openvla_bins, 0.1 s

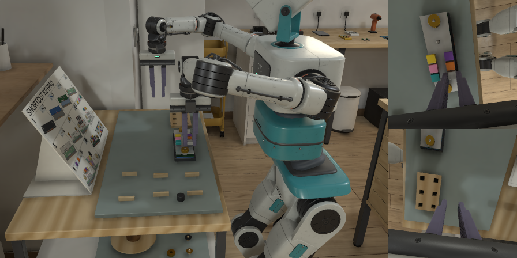R -137 -137 1525, -1 91 42, -100 2 -8, 26. L -13 42 1314, -1 91 42, 100 -2 7, 18. Base. Camera 653, 1 -91 -42

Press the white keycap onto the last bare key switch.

128 128 128 128 128 128 52 128 128 129 128 128 128 66 128 128 128
